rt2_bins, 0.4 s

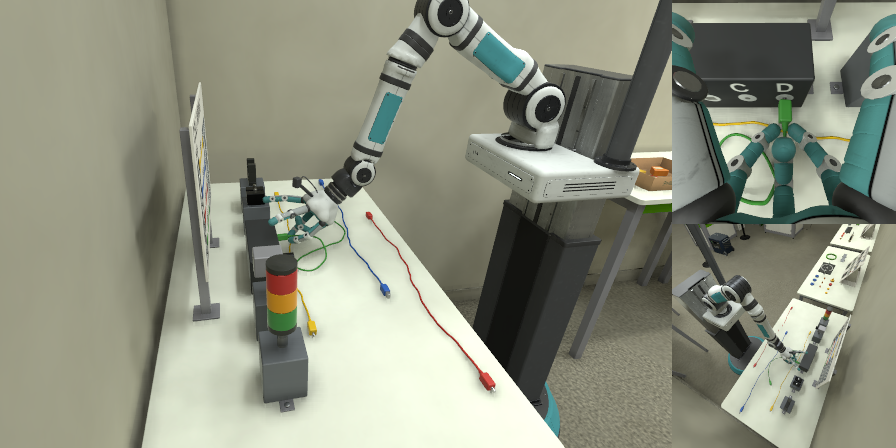R 691 -22 50, 70 0 -71, -57 -59 -57, 85, tips 0 -119 127, 112 -36 129, 8 10 147, 12 -17 93, -12 -4 147. Base. Camera 838 958 597, -23 -86 -46, -97 24 5

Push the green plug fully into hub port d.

0 128 128 128 128 128 128 145 128 128 128 128 128 128 120 120 122 128 128 128 138 131 123 128 128 128
